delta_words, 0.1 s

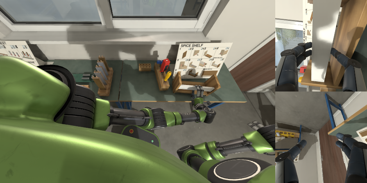R 679 549 40, 54 74 40, -56 -4 83, 79, tips 0 -48 145, 12 48 147, -12 47 147. L 457 631 362, 13 -5 99, 1 100 5, 44, tips 0 31 145, 12 -30 147, -12 -30 146. Base. Camera 721, 0 88 47, 100 0 0

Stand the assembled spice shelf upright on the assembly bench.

R right 0 open 1t500500500i500500500m500500501 L left 1 down 1 tipaway 0 open 4t500503500i500498500m500498500 B500500500
